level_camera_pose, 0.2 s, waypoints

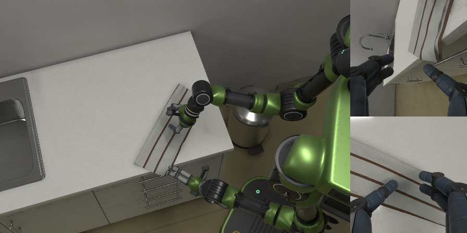R -29 1818 856, -52 81 26, -1 -30 95, 34, tips 0 -26 145, 12 25 147, -12 25 147. L -20 1887 650, -82 27 50, 30 95 -2, 47, tips 0 33 145, 12 -32 147, -12 -32 147. Camera 1951, -1 90 43, 100 1 0
R493955464448581526499470595034t500500500i500500500m500500500 L495972413418527550530595498047t500500500i500500500m500500500

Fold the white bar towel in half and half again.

R478954451457587522519485597034i500501500m500501500 L495972413415518549519598498047
